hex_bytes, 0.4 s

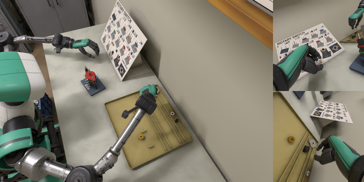R 93 707 445, 46 87 18, -31 -3 95, 7, tips 16 31 124, 16 63 126, 7 43 74, -10 41 66, -21 39 59. L -236 729 778, 64 75 -16, -77 63 -14, 20, tips 15 -30 124, 21 -64 125, 4 -65 125, -12 -65 122, -27 -67 109. Base. Camera 806, 2 82 58, 100 -2 0

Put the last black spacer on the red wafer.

66C54AA307D776476AEBE800800800800800800800800800800800800800800800800800800800800800CAA800800800800800800800800800800800800800800800800800800
